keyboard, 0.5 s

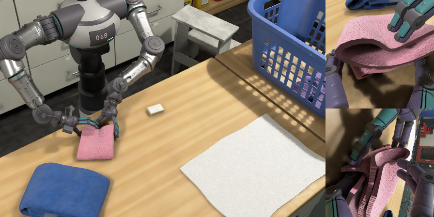R -182 1045 924, 89 46 5, 46 -89 2, 40, tips 0 -26 96, 8 25 97, -8 26 97. L -145 1060 931, -22 40 -89, -95 13 29, 83, tips 0 49 96, 8 -49 97, -8 -50 97. Camera 1076, 4 71 70, 100 -5 0

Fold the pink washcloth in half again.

R> d2 z5 L> x1
